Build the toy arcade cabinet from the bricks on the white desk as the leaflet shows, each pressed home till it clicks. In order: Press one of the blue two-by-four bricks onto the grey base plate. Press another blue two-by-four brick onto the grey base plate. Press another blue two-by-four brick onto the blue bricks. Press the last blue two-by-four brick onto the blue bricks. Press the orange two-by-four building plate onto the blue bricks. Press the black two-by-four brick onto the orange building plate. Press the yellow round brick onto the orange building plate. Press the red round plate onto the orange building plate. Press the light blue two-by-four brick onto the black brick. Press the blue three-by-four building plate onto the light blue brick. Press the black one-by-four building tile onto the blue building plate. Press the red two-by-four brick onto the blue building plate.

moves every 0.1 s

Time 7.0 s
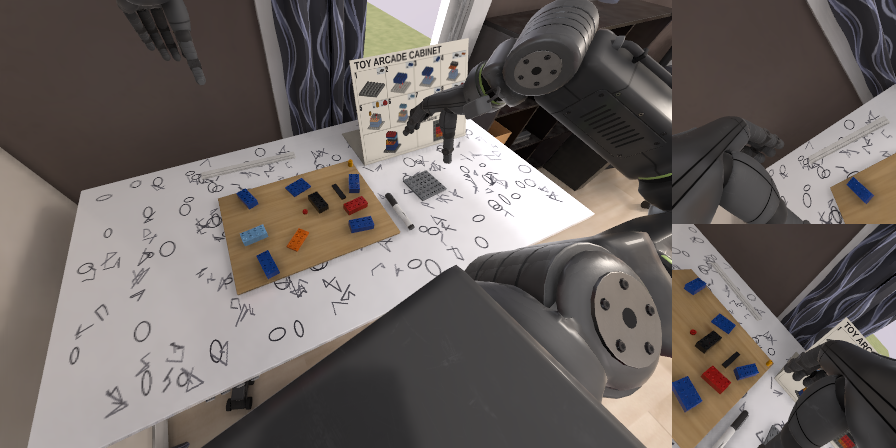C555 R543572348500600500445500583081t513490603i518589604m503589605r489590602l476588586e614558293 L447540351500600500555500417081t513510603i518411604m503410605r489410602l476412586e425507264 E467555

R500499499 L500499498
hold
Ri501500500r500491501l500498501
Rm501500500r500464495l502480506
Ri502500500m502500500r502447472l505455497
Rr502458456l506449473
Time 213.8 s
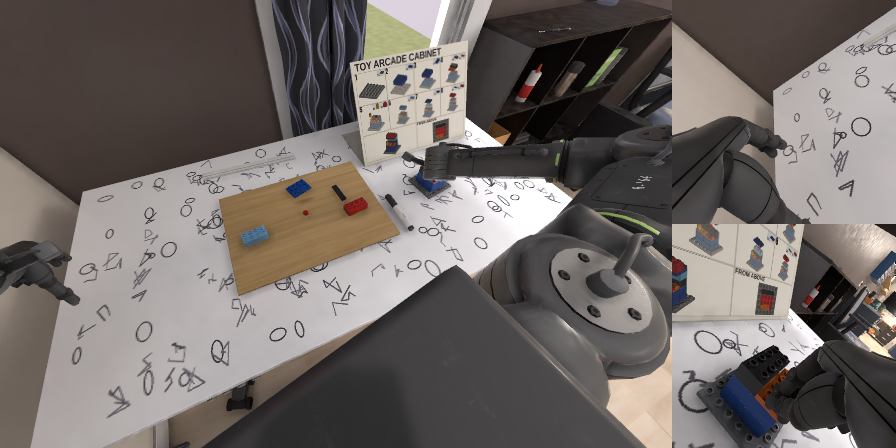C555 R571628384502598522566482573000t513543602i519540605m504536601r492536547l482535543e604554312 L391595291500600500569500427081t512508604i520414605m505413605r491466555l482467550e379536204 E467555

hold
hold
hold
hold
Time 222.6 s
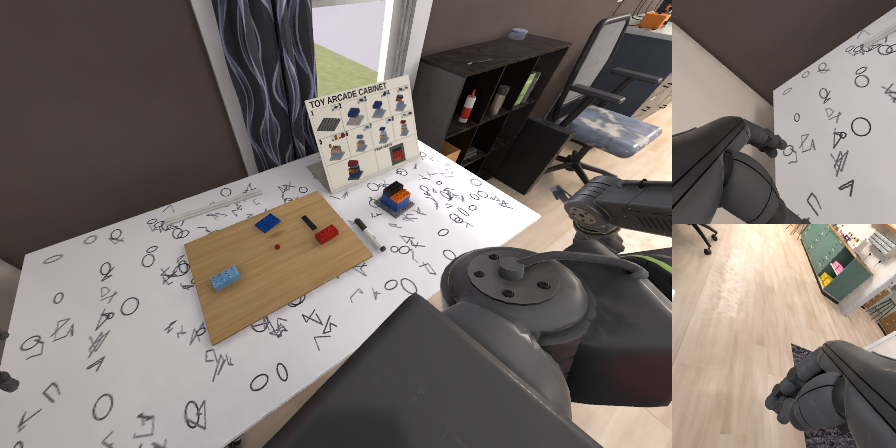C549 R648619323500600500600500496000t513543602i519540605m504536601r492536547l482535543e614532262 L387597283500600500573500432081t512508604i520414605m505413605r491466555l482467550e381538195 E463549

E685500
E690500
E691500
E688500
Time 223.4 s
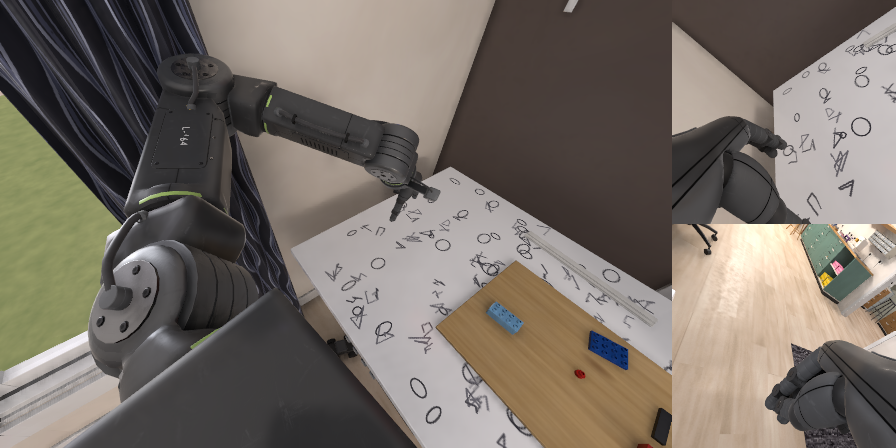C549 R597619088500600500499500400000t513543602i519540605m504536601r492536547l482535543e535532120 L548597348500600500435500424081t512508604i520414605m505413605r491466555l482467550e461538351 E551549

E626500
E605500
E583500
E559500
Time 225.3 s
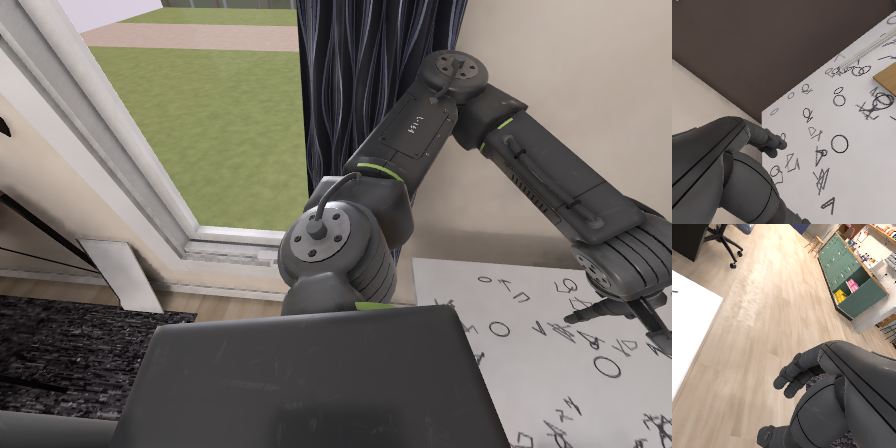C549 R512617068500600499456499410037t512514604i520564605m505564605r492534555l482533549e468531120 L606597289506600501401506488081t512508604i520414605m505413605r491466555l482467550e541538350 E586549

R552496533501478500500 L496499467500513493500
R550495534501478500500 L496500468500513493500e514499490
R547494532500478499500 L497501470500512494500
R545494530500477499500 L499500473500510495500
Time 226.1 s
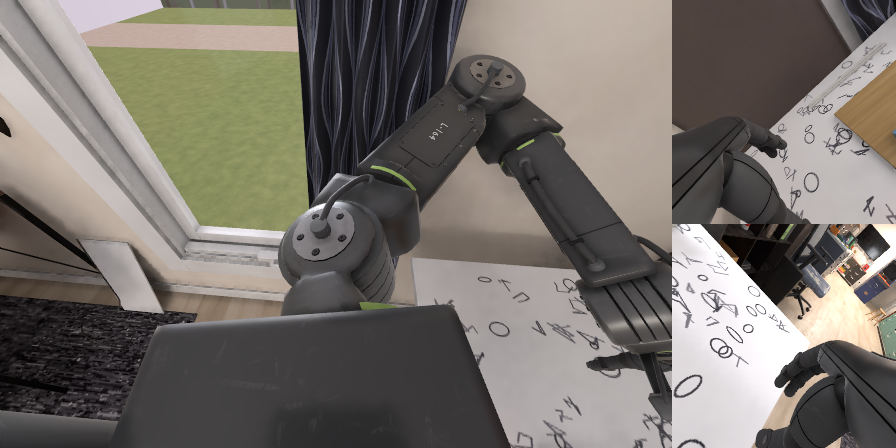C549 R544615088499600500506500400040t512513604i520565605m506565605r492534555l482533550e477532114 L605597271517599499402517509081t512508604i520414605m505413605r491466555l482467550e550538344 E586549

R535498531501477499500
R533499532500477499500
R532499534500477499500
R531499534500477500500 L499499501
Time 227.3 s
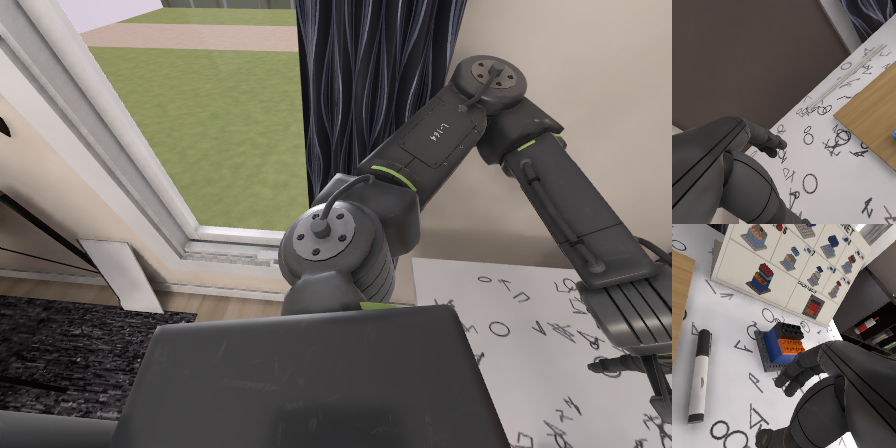C549 R573615123499600500575500434040t512513604i520565605m506565605r492534555l482533550e495539106 L605597271517599498402517509081t512508604i520414605m505413605r491466555l482467550e550538343 E586549

R524502541500477499500
R525502542501477499500
R526501544501477499500
R526501546500477500500
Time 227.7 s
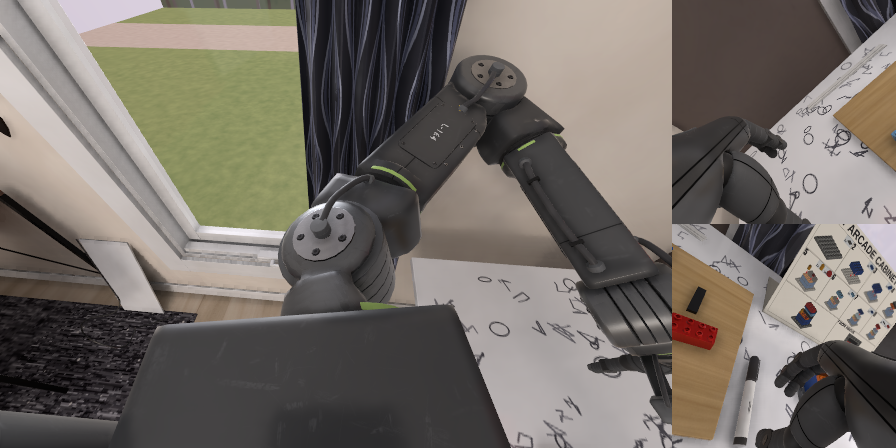C549 R582616137500600500590500456040t512513604i520565605m506565605r492534555l482533550e505544104 L605597271517599498402517509081t512508604i520414605m505413605r491466555l482467550e550538344 E586549

R526501549500477500500
R525502551500478500500
R526501553501478499500
R528500554501478499500
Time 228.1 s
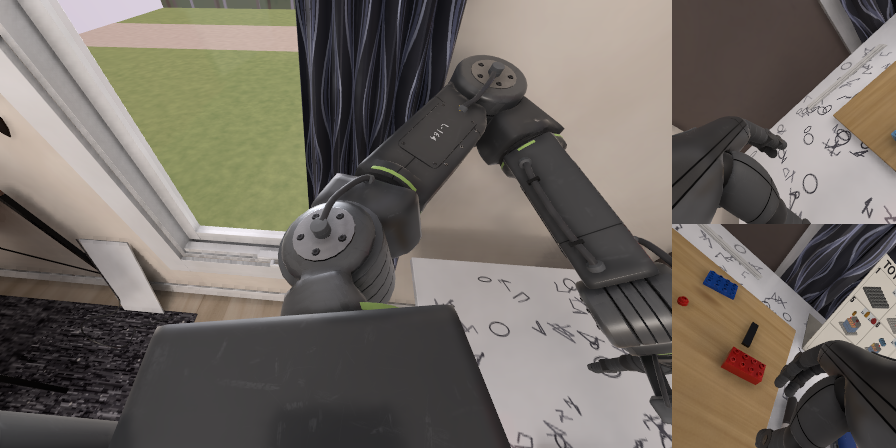C549 R591617154499600500598501481040t512513604i520565605m506565605r492534555l482533550e519552104 L605597271517599498402517509081t512508604i520414605m505413605r491466555l482467550e550538343 E586549

R531500556501478499500
R532500557500479500500
R530501554500482500500e553523519
R527502549500485500500
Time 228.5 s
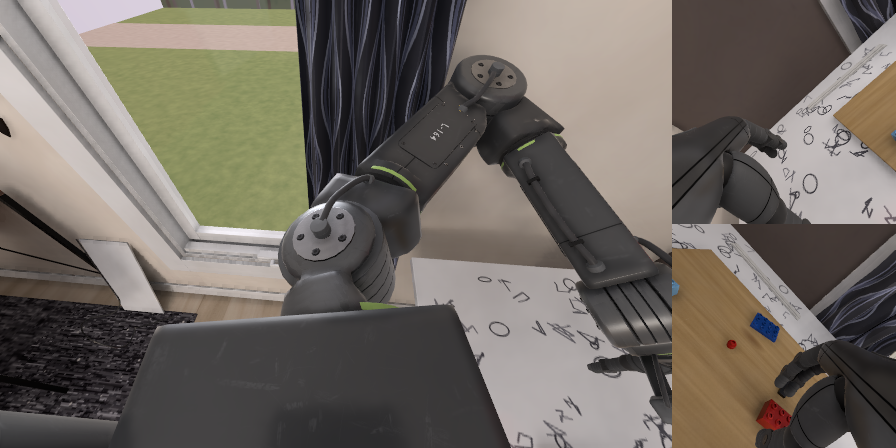C549 R601617172499600500600501505040t512513604i520565605m506565605r492534555l482533550e536561108 L605597271517599498402517509081t512508604i520414605m505413605r491466555l482467550e550538343 E586549

R523502542
R520501535
R515500526
R510500518
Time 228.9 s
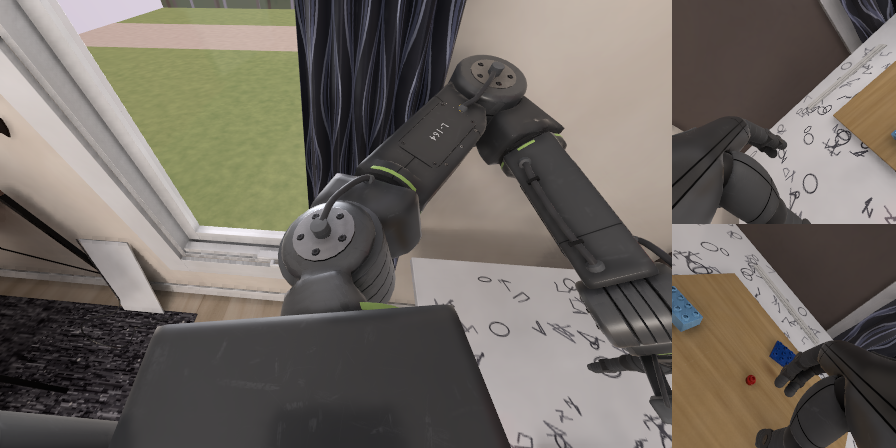C549 R608618185499600500599501513040t512513604i520565605m506565605r492534555l482533550e549566115 L605597271517599498402517509081t512508604i520414605m505413605r491466555l482467550e550538343 E586549

R505500509
hold
R500499501
hold
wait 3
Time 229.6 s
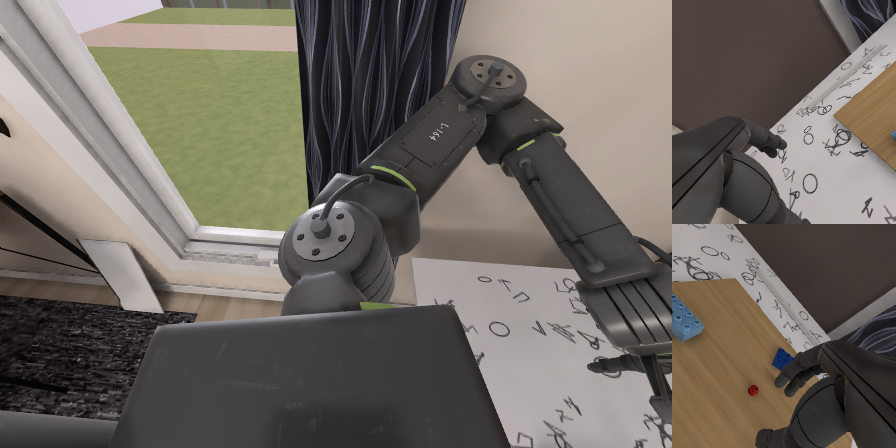C549 R610618187499600500599501513040t512513604i520565605m506565605r492534555l482533550e551567117 L605597271517599498402517509081t512508604i520414605m505413605r491466555l482467550e550538343 E586549

L499500501
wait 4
E489500
E469501
E442503
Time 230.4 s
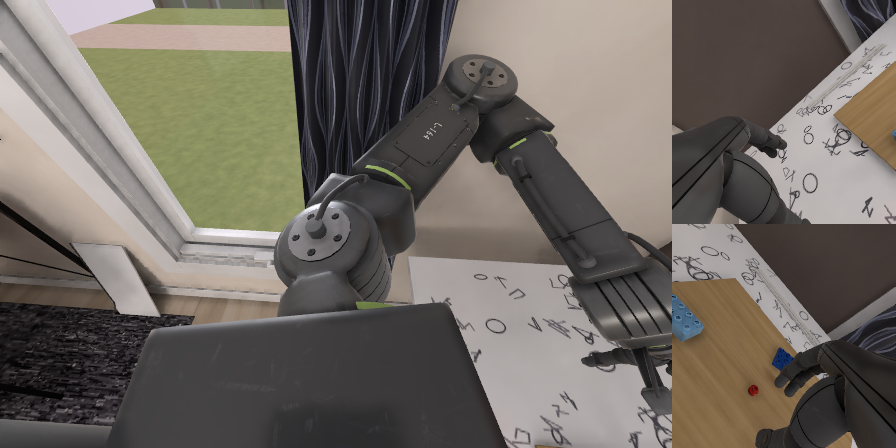C549 R612618191499600500599501517040t512513604i520565605m506565605r492534555l482533550e556567119 L603597275517599499402517505081t512508604i520414605m505413605r491466555l482467550e545538345 E584549

E413505
E387506
L499499500 E363507
E345507
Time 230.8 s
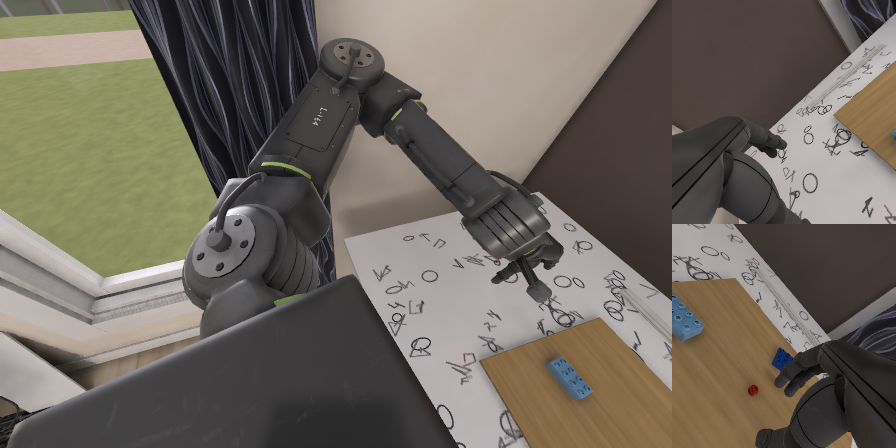C550 R619618240500600500583501555040t512513604i520565605m506565605r492534555l482533550e597567151 L577597313516599506408517465081t512508604i520414605m505413605r491466555l482467550e495538354 E560550

E331508
E324509
E322509
E327509
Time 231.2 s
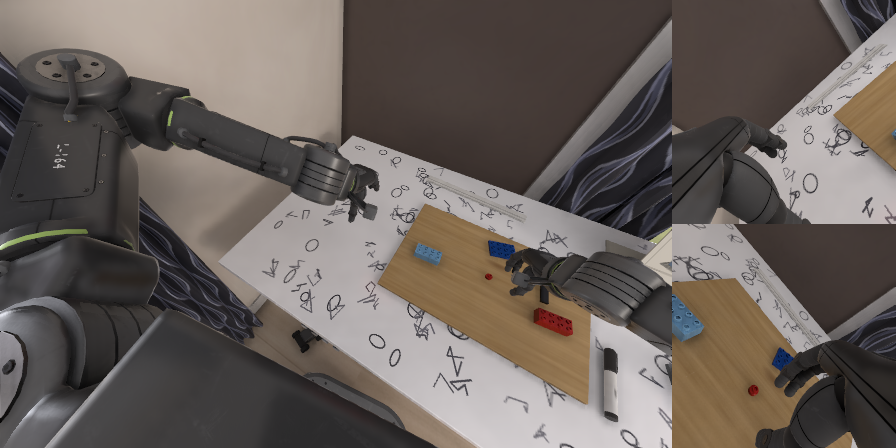C552 R584617316500600499526501597040t512513604i520565605m506565605r492534555l482533550e627566235 L504596343508599515455517413081t512508604i520414605m505413605r491466555l482467550e416537320 E518552

E338508
E354507
E375506
E401505
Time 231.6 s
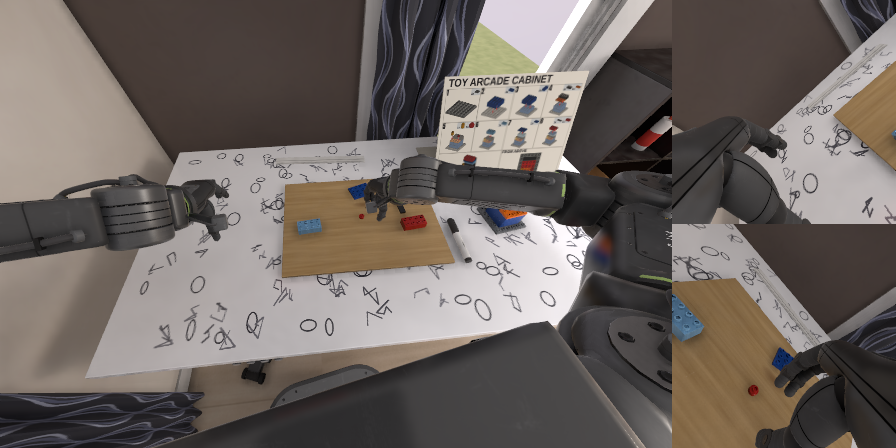C554 R517617350500600499462501593040t512513604i520565605m506565605r492534555l482533550e600565311 L437596323497599517517517403081t512508604i520414605m505413605r491466555l482467550e381536251 E481554

E430503
E460502
hold
hold
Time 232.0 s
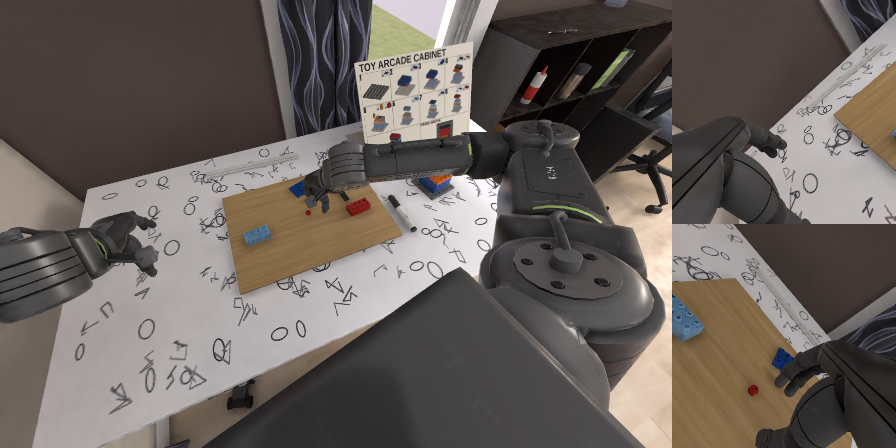C555 R489616350500600500441501581040t512513604i520565605m506565605r492534555l482533550e579565332 L418595306493599516539517410081t512508604i520414605m505413605r491466555l482467550e380536223 E467555

hold
hold
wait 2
B499500500
B491500500
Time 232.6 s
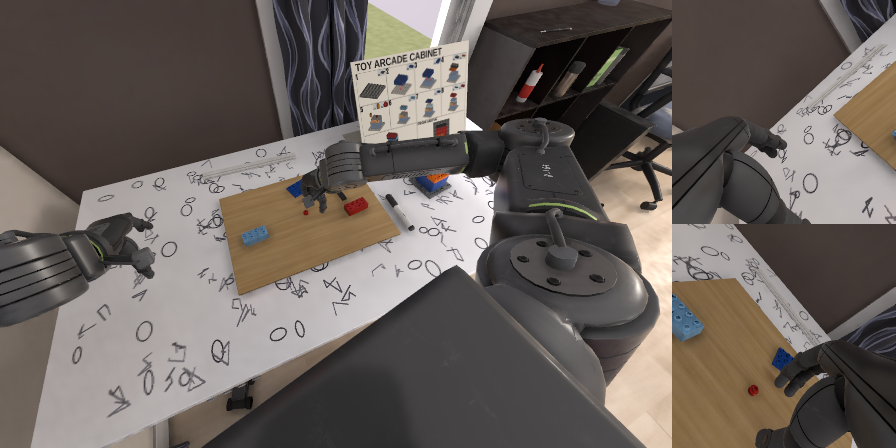C555 R488616350500600499441501581040t512513604i520565605m506565605r492534555l482533550e578565333 L417595305493599516540517410081t512508604i520414605m505413605r491466555l482467550e381536222 E467555

B478500500
B464500500
B452500500
B443500500
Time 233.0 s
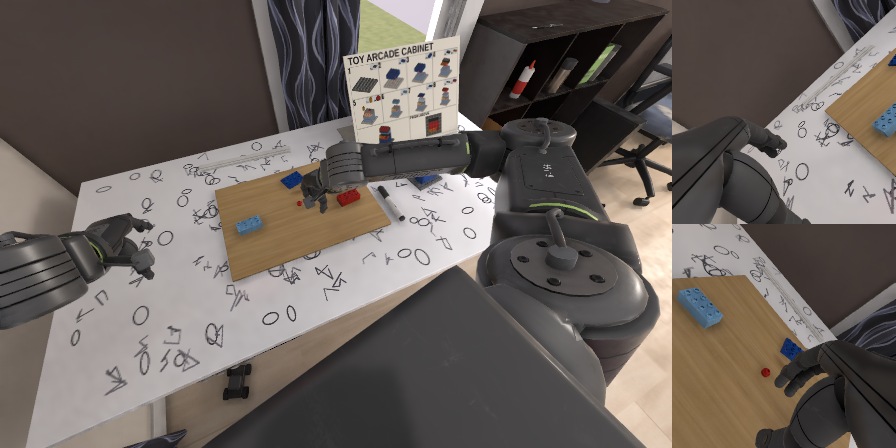C555 R489616349500600500441501581040t512513604i520565605m506565605r492534555l482533550e579565332 L418595304493599516540517410081t512508604i520414605m505413605r491466555l482467550e381536221 E467555

B438500500
B437500500
B441500501
B448500501
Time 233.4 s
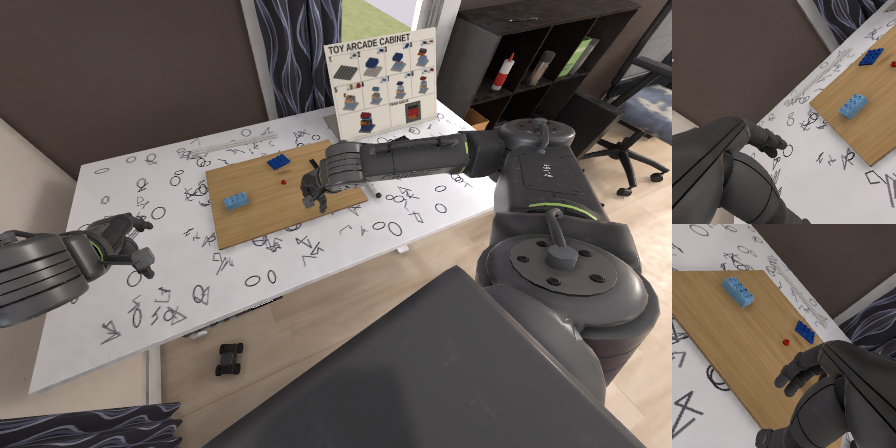C555 R488616350500600500441500581040t512513604i520565605m506565605r492534555l482533550e578565333 L417595305493598516540517410081t512508604i520414605m505413605r491466555l482467550e380536222 E467555

B459500500
B472500500
B487500500
B495499496
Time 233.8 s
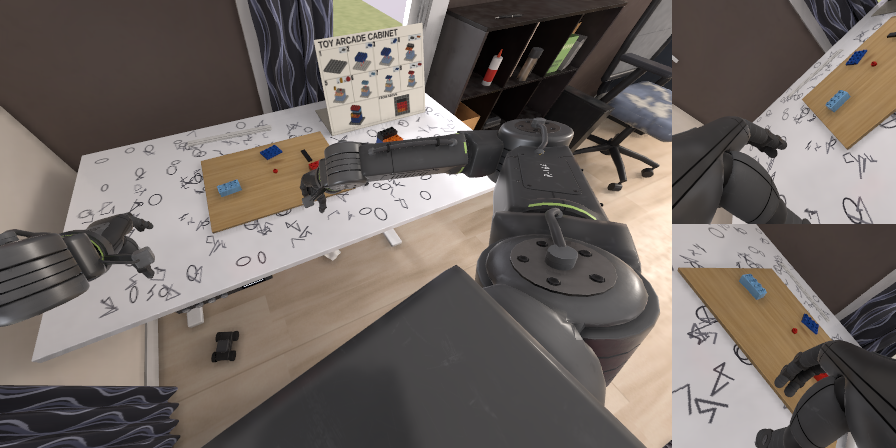C554 R488616351500600500441500581040t512513604i520565605m506565605r492534555l482533550e577565334 L417595306493598516540518410081t512508604i520414605m505413605r491466555l482467550e380536223 E467555

B496498487
B490497477
B485497467
B480496457
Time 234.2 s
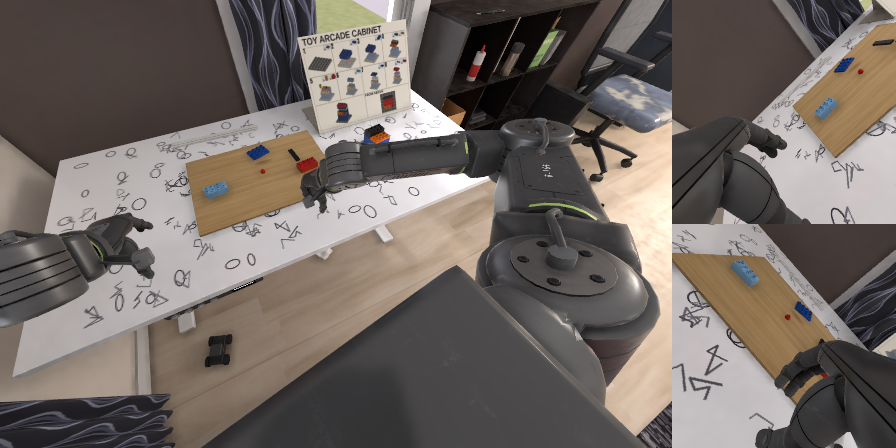C555 R489616350501600499441501581040t512513604i520565605m506565605r492534555l482533550e579565332 L417595305494599516540517410081t512508604i520414605m505413605r491466555l482467550e381536221 E467555

B476494448
B472493441
B469493434
B466493427
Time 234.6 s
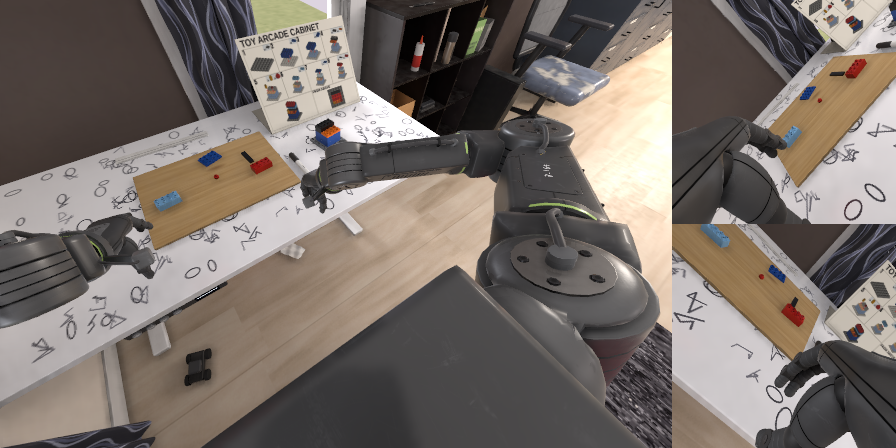C555 R488616350500600499441501581040t512513604i520565605m506565605r492534555l482533550e578565332 L417595305493599516540517410081t512508604i520414605m505413605r491466555l482467550e381536221 E467555

B464493422
B462492419
B461492417
B460492416
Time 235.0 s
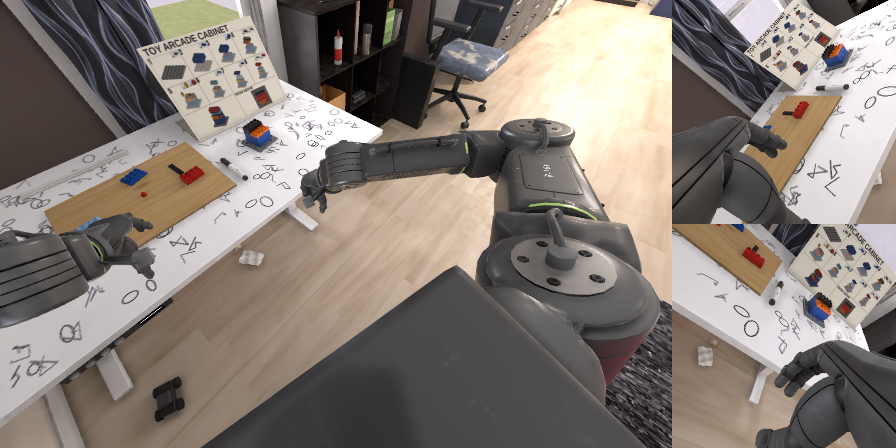C555 R488616350500600499441501581040t512513604i520565605m506565605r492534555l482533550e578565332 L417595305493599516540517410081t512508604i520414605m505413605r491466555l482467550e381536221 E467555

B461492416
B462492417
B463493420
B464493425
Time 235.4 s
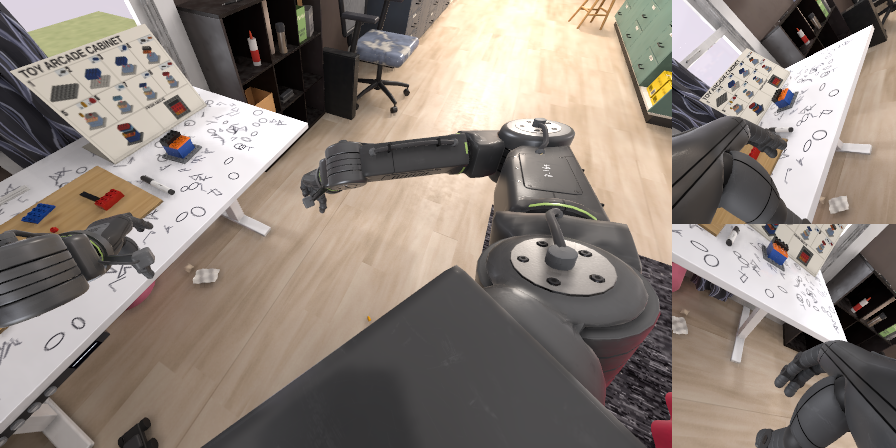C555 R488616350500600499441501581040t512513604i520565605m506565605r492534555l482533550e578565332 L417595305493599516540517410081t512508604i520414605m505413605r491466555l482467550e380536221 E467555

B467493430
B470493436
B474494443
B478495452
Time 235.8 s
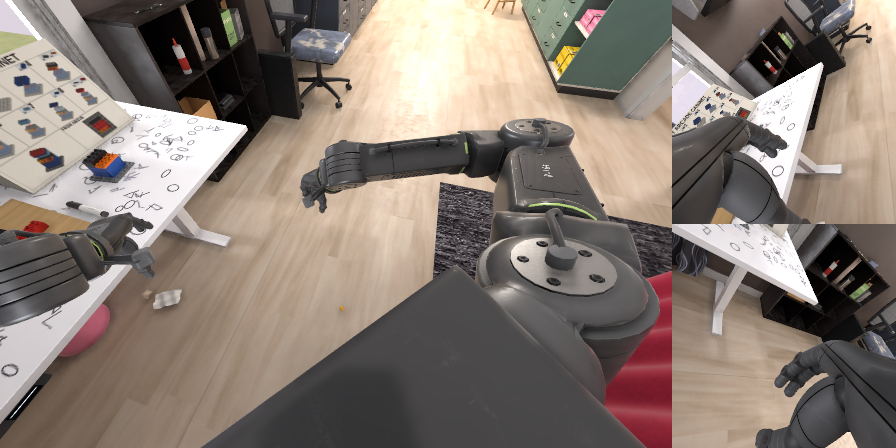C555 R488616350500600499441500581040t512513604i520565605m506565605r492534555l482533550e578565333 L417595305493599516540517410081t512508604i520414605m505413605r491466555l482467550e380536222 E467555

B482496461
B486496470
B491497480
B496499491
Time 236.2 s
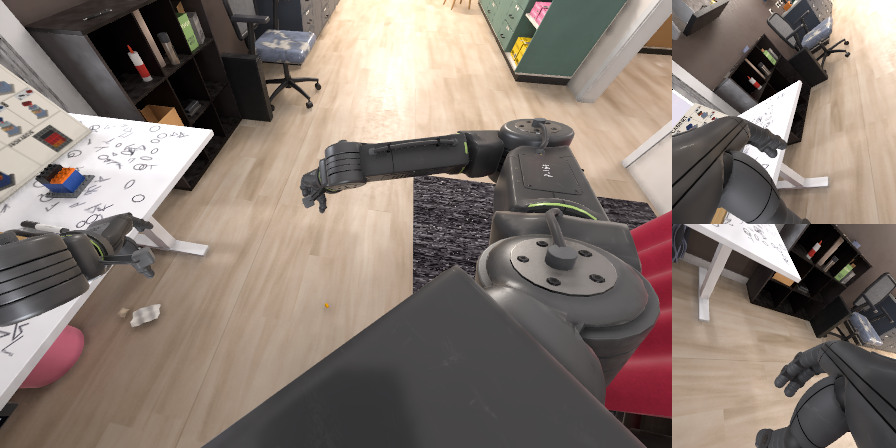C555 R488616350500600500441500581040t512513604i520565605m506565605r492534555l482533550e578565333 L417595305493599516540517410081t512508604i520414605m505413605r491466555l482467550e380536222 E467555

hold
hold
hold
hold
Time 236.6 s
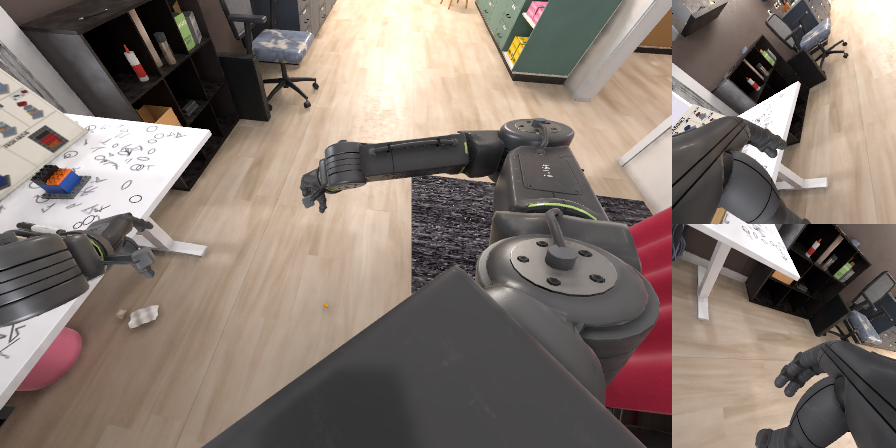C555 R488616350500600499441501581040t512513604i520565605m506565605r492534555l482533550e578565333 L417595305493599516540517410081t512508604i520414605m505413605r491466555l482467550e381536222 E467555

hold
hold
hold
Ri500501500
Rt500496501i499506501m499494498
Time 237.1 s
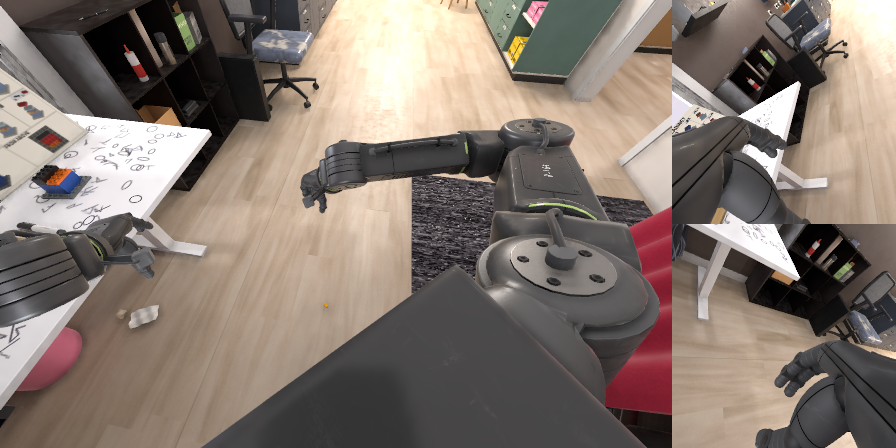C555 R488616350500600500441501581040t512513604i520566605m506565605r492534555l482533550e578565333 L417595305493599516540517410081t512508604i520414605m505413605r491466555l482467550e381536222 E467555

Rt500488501i496514501m499479485
Rt500481500i495519500m499476472
Rt501482498i495516497m500481463
Rt500488498i496509498m501491476
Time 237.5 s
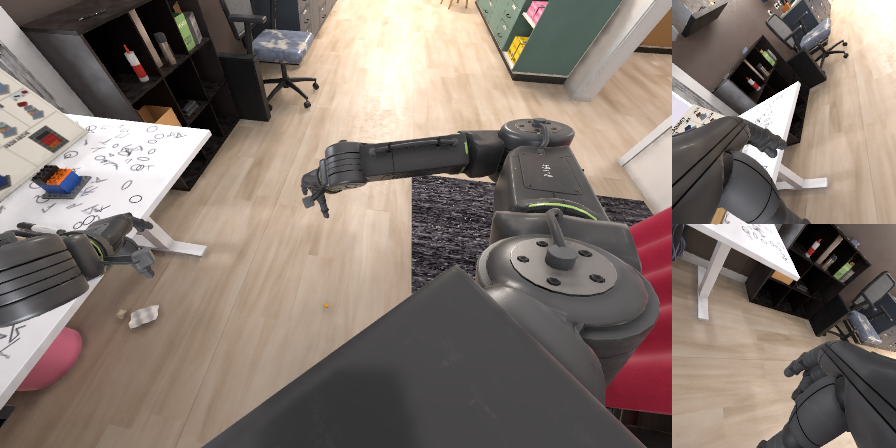C555 R488616350500600500441501581057t513493604i515587604m504538570r492534555l482533550e578565333 L417595305493599516540517410081t512508604i520414605m505413605r491466555l482467550e381536222 E467555

Rm501497487
Rm500500495
hold
hold
R500502499 L500502499
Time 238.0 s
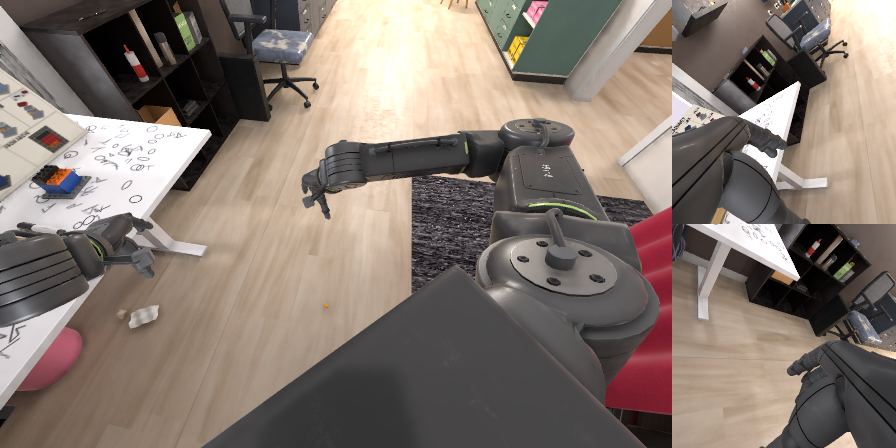C555 R488616350500600500441501581061t512489603i513589604m505537562r492534555l482533550e578565333 L417595305493599516540517410081t512508604i520414605m505413605r491466555l482467550e381536222 E467555

R500505499e499506500 L500505499e500506500
R500510499e499511500 L500510499e500511500
R500514499e500516500 L500514499e500515500
R500517499e500519500 L501517499e500519500
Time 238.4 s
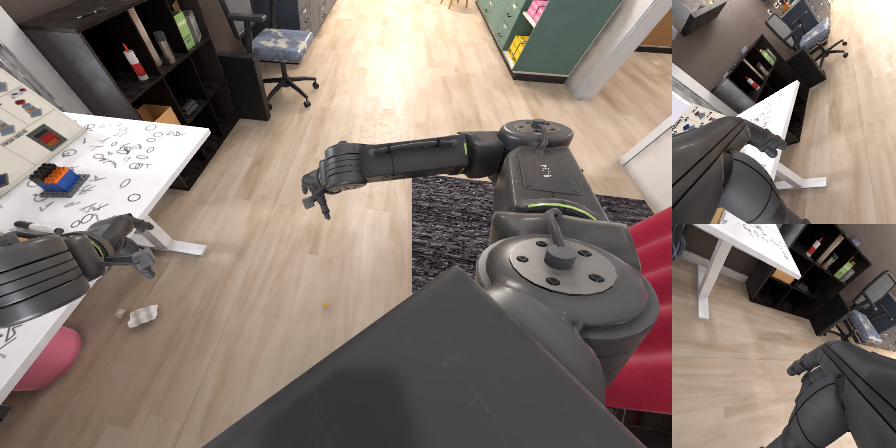C555 R488617350500600500441501581061t512489603i513589604m505537562r492534555l482533550e578566333 L417596305493599516540517410081t512508604i520414605m505413605r491466555l482467550e380537222 E467555

R501521499e500522500 L501521499e500522501
R501525499e499524500 L501525499e500525501
R501529499e499526500 L500529499e500528502
R500529499e499527500 L500529499e500528501
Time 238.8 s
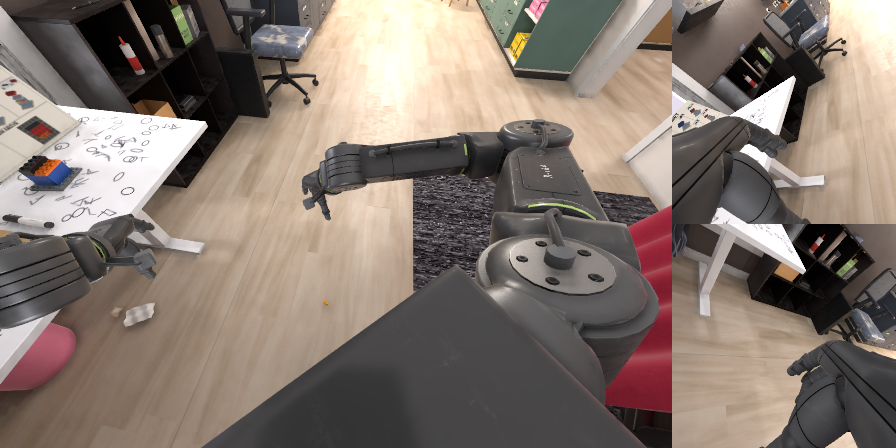C555 R488618350500600500441501581061t512489603i513589604m505537562r492534555l482533550e578566333 L417596305493599516540517410081t512508604i520414605m505413605r491466555l482467550e380537222 E467555

R500528499e499527500 L500528499e500527501
R500525500e499526500 L500526499e500526501
R500523500e499524501 L500524499e500524501
R500523500e499524501 L500524499e500524501
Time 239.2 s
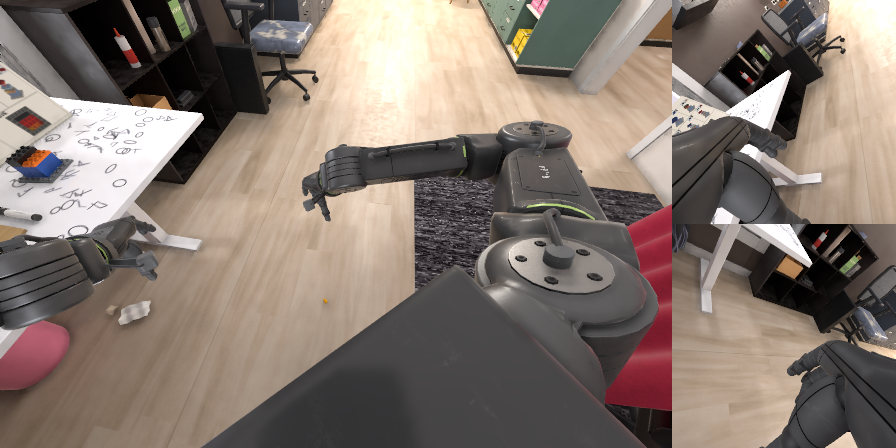C555 R488619350500600499441501581061t512489603i513589604m505537562r492534555l482533550e578566333 L417598305493599516540517410081t512508604i520414605m505413605r491466555l482467550e380538222 E467555

R500523499e499524501 L500523499e500524500
R500524499e499526500 L501524499e500525501
R500522499e500524500 L501522499e500524500
R500522499e500524500 L501522499e500524500
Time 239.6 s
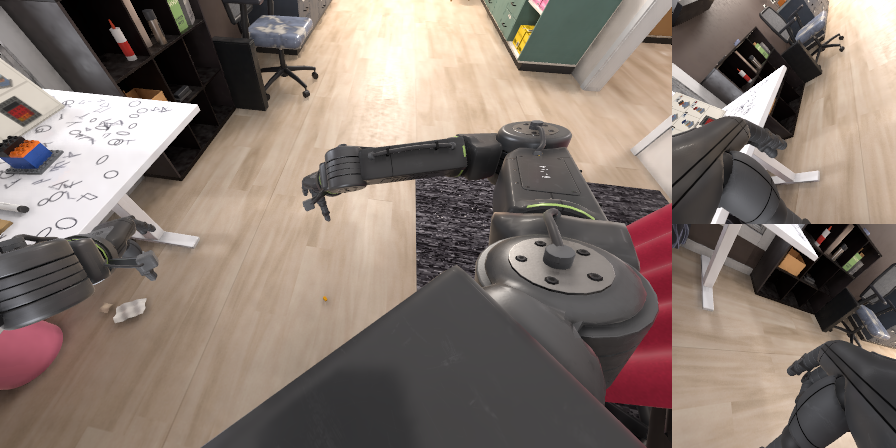C555 R488618350500600499441501581061t512489603i513589604m505537562r492534555l482533550e578566333 L417597305493599516540517410081t512508604i520414605m505413605r491466555l482467550e380538222 E467555

R501522499e500524501 L500522499e500524500
R501525499e500526500 L500525499e500526500
R500525499e499526500 L500526499e500526500
R500525499e499526500 L500526499e500526501
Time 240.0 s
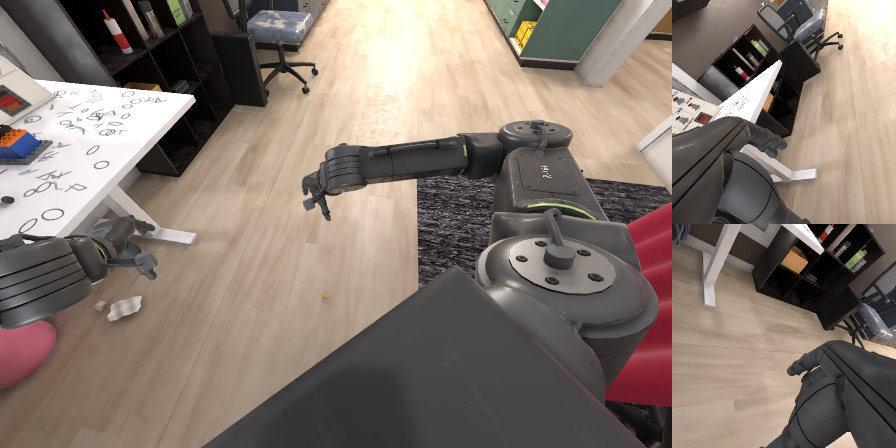C555 R488618350500600500441501581061t512489603i513589604m505537562r492534555l482533550e578566333 L417597305493599516540517410081t512508604i520414605m505413605r491466555l482467550e380537222 E467555

R500523499e499524501 L500523500e500524501
R500525500e499526500 L500525500e500525501
R500524500e499525500 L500523499e500524501
R500521500e499522500 L500521499e500522500
